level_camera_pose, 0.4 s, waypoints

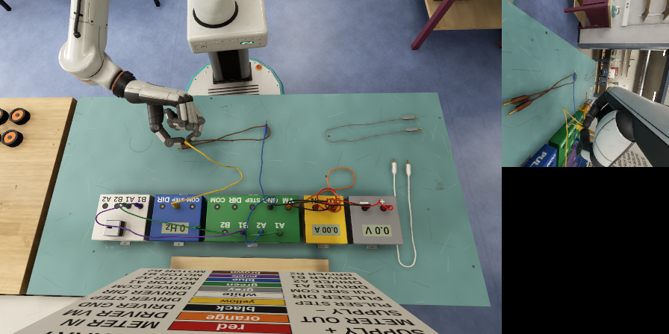R -199 631 279, 29 59 -76, 92 4 39, 0, tips 25 54 154, 26 78 157, 9 64 89, -15 61 80, -31 59 72. Base. Camera 774, -4 95 32, 100 5 0
R450658320529559424592504539000t500500500i500500500m500500500r500500500l500500500 B500500500

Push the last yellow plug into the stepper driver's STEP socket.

R465657308525544413596501528000t501510495i502490495m500500501r501501500l501500500
